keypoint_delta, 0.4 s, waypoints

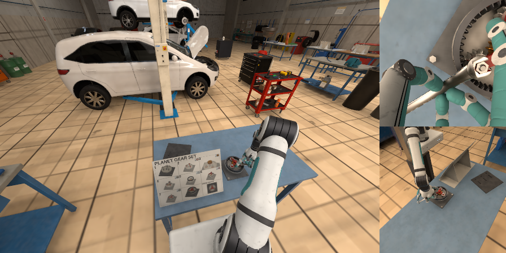R 426 807 549, -9 98 -17, 13 19 97, 11, tips 0 -13 133, 89 -29 145, 7 11 133, -9 11 133, -89 -29 145. Base. Camera 883, 0 63 78, 100 0 0

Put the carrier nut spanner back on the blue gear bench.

R499500495498502513498498491t500509492i500500500m502495498r500496499l499499499 B500500500
